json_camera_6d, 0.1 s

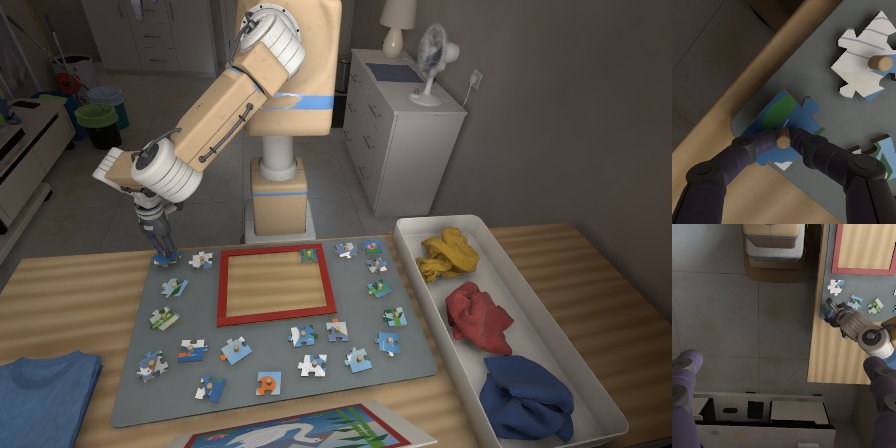R -407 -473 731, -10 73 68, 19 68 -71, 126, tips 0 -74 146, 0 74 147. L -480 79 957, -10 73 68, 84 43 -33, 7, tips 0 11 146, 0 -12 146. Base. Camera 805, 10 -73 -68
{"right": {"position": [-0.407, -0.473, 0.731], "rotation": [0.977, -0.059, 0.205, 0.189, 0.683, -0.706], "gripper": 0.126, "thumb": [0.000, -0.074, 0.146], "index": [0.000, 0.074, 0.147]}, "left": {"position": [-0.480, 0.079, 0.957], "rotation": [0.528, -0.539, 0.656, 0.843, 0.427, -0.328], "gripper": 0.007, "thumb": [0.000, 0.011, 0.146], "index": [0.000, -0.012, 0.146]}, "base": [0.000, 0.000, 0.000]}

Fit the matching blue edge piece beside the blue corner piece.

{"right": {"position": [-0.407, -0.473, 0.731], "rotation": [0.977, -0.058, 0.206, 0.189, 0.682, -0.707], "gripper": 0.126, "thumb": [0.000, -0.074, 0.146], "index": [0.000, 0.074, 0.147]}, "left": {"position": [-0.473, 0.065, 0.945], "rotation": [0.528, -0.539, 0.656, 0.843, 0.425, -0.329], "gripper": 0.000, "thumb": [0.000, 0.003, 0.143], "index": [0.000, 0.001, 0.141]}, "base": [0.000, 0.000, 0.000]}
